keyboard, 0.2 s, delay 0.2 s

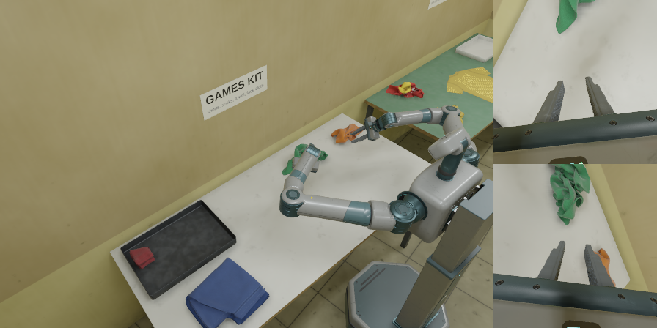R 551 1437 1664, -55 75 37, -2 -45 89, 40. L 195 1449 1374, -19 94 30, 97 22 -9, 44. Base. Camera 1625, -4 70 72, 100 6 0

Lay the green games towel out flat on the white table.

R> a19 f6 w9 i4 q7 j1 L> a3 f8 w18 k1 e4 j1
